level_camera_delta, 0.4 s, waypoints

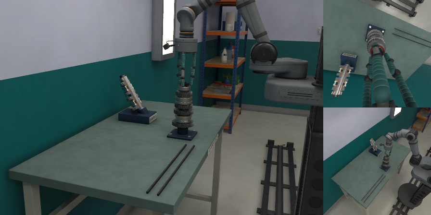R 110 256 1463, 0 100 1, 66 1 -75, 46. Base. Camera 516, 1 25 97, 100 -2 0

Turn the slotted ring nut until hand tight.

R500500500500398500500 B500500500
